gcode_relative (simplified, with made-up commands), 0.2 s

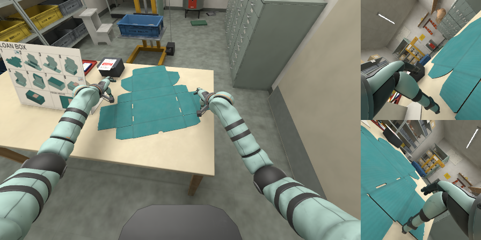R 639 -93 830, 32 10 -94, 90 28 34, 81, tips 13 -10 103, 18 89 104, 3 90 105. L 722 361 837, 46 -1 -89, -89 1 -46, 81, tips 13 10 103, 18 -89 104, 3 -90 105. Base. Head 0 45. Camera 153 1 1334, 59 0 -81, 0 -100 0

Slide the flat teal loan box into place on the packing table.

T1 G91 G1 X1.3 Y4.8 Z-19.2 A-0.1 B0.1 C0.4 S80.6
T2 G91 G1 X-2.3 Y-1.4 Z-18.2
